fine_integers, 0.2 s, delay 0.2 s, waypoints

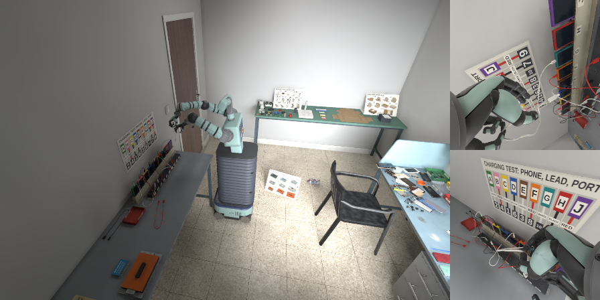R 538 211 1204, -29 54 -79, 96 20 -21, 0, tips 14 32 90, 16 43 92, 6 38 54. L 528 147 1127, 3 91 -41, -100 3 0, 28, tips 12 -19 104, 18 -60 105, 3 -59 105. Base. Camera -264 1880 2147, 16 -82 -55, -98 -19 -1
53818,21082,120415,-16459,-18938,-3054,0,1405,3247,9001,1591,4319,9196,552,3768,5416,52798,14665,112687,-14847,15310,9623,2757,1247,-1926,10417,1781,-5952,10506,344,-5934,10489,0,0,0

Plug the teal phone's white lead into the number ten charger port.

53764,21057,120444,-16487,-18918,-3016,0,1545,3627,8874,1663,3899,8977,551,3771,5409,53500,16245,109487,-11822,17090,7696,2773,1203,-1877,10415,1778,-5953,10504,347,-5927,10488,-4,-43,-1
